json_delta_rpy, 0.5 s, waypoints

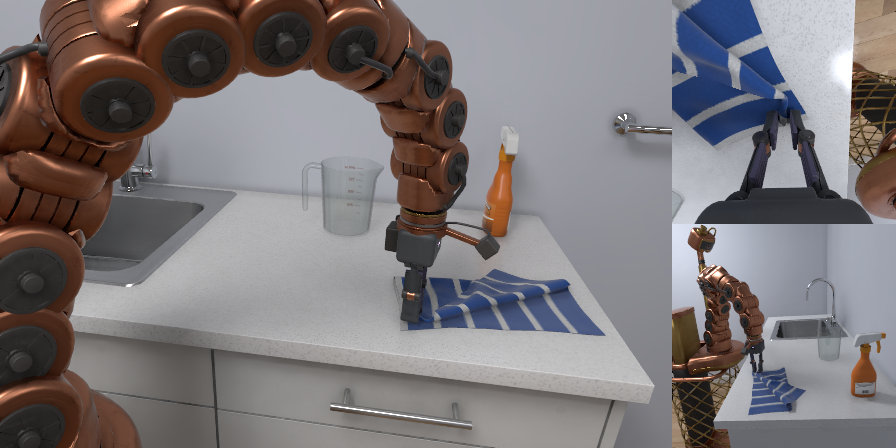R 367 -398 931, 0 0 -100, -98 22 0, 16. Camera -277 -361 1313, 92 12 -37, 14 -99 4

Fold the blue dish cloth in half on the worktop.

{"arm": {"position": {"x": -39.4, "y": 11.1, "z": 0.4}}}
